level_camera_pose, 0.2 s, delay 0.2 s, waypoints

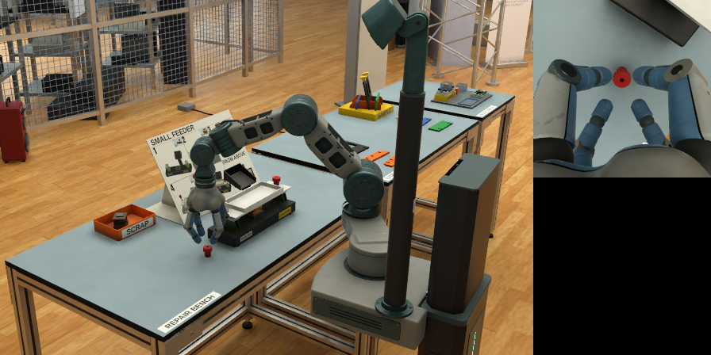R -171 925 1796, 0 100 0, 61 -1 -79, 42, tips 0 -30 158, 31 0 158, 0 31 157, -31 0 158. Base. Camera 995, 0 38 92, 100 0 0
R457731699500600500561499421042t500500500i500500500m500500500r500500500 B500500500

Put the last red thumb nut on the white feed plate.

R457732699500600500561499421043m500501500
